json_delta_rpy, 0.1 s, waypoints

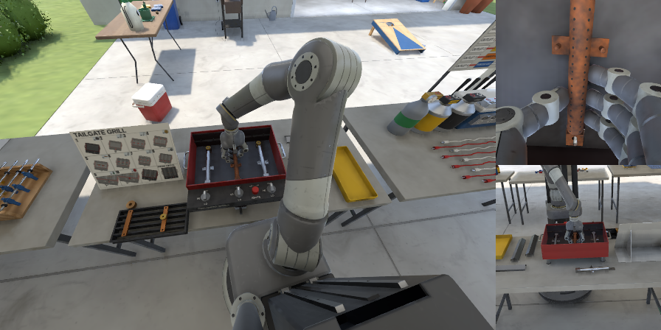R 549 65 92, 0 -1 -100, 13 99 -1, 15, tips 0 -22 175, 30 17 178, 0 17 178, -30 17 178. Base. Head -15 55. Camera 10 138 774, 55 -15 -82, -26 -97 0

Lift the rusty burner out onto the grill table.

{"arm": {"position": {"x": 0.0, "y": 0.0, "z": 4.0}, "rotation": {"roll": 0.2, "pitch": -1.1, "yaw": 0.0}, "grip": 0.01, "thumb": {"thumb_x": 0.0, "thumb_y": 32.5, "thumb_z": -16.6}, "index": {"index_x": 0.0, "index_y": -18.0, "index_z": -7.1}, "middle": {"middle_x": 0.0, "middle_y": -17.0, "middle_z": -7.0}, "ring": {"ring_x": 0.0, "ring_y": -18.0, "ring_z": -7.0}}, "head": {"pan": -0.2, "tilt": 0.0}}
